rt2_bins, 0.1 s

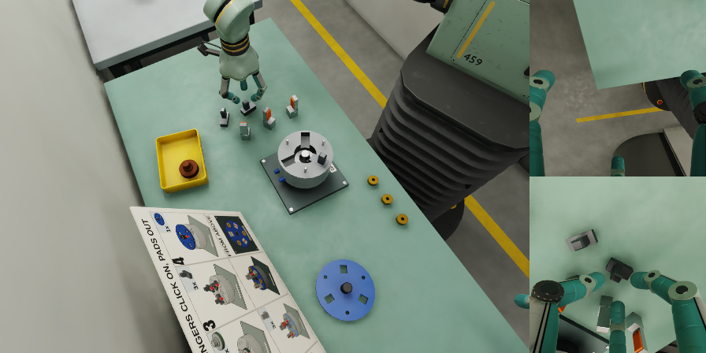R 405 -427 74, 0 0 -100, -99 17 0, 34, tips 0 -25 146, 21 12 147, -22 12 146. L 487 303 218, 0 0 -100, 0 -100 0, 142, tips 0 82 147, 71 -41 147, -71 -41 147. Base. Camera 731 3 689, -28 -34 -90, -68 73 -6

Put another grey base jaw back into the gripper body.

0 128 128 123 128 127 130 194 128 128 128 128 128 128 128 128 128 128 128 128 128 128 128 0 128 128 128 128 128 128 128 128 128 128 128 128
